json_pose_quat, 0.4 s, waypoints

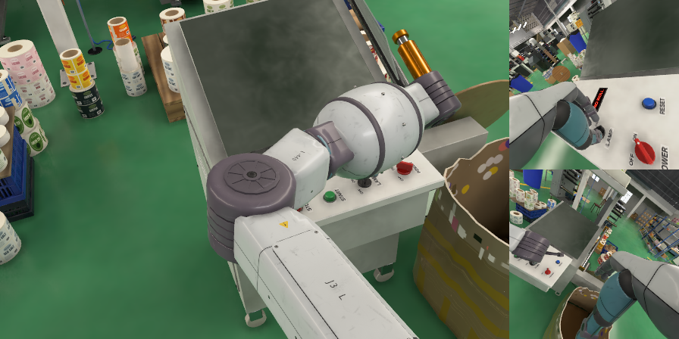R 677 -313 1106, 0 0 -100, 100 0 0, 119, tips 21 -14 152, 30 130 154, 6 130 155. L 854 -23 809, 1 1 -100, -71 -70 -1, 18, tips 21 -40 153, 30 -77 154, 6 -78 154. Camera 108 396 1581, 73 -17 -66, -31 -94 -11
{"right": {"position": [0.677, -0.313, 1.106], "rotation": [0.000, 0.707, 0.707, 0.000], "gripper": 0.119, "thumb": [0.021, -0.014, 0.152], "index": [0.030, 0.130, 0.154], "middle": [0.006, 0.130, 0.155]}, "left": {"position": [0.854, -0.023, 0.809], "rotation": [0.005, -0.923, 0.385, -0.004], "gripper": 0.018, "thumb": [0.021, -0.040, 0.153], "index": [0.030, -0.077, 0.154], "middle": [0.006, -0.078, 0.154]}}

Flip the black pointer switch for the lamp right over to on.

{"left": {"position": [0.854, -0.023, 0.796], "rotation": [0.005, -0.918, 0.397, -0.004], "gripper": 0.005, "thumb": [0.022, -0.047, 0.153], "index": [0.030, -0.071, 0.155], "middle": [0.006, -0.072, 0.154]}}
